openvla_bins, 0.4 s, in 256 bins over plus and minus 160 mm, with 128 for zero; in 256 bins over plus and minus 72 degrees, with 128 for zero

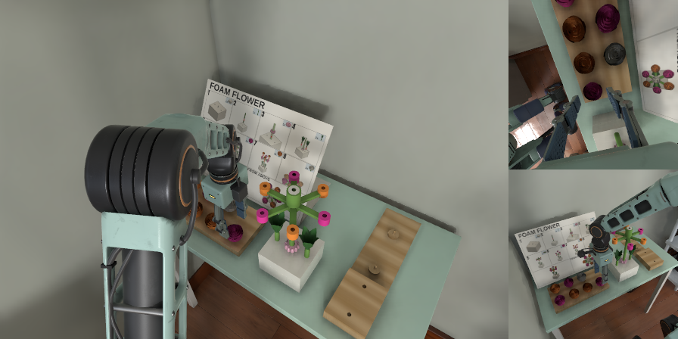R -56 133 901, 6 68 73, 58 -62 53, 61. Base. Camera 842, -6 -68 -73

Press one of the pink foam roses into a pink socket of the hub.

128 143 143 128 128 128 119 128 128 128
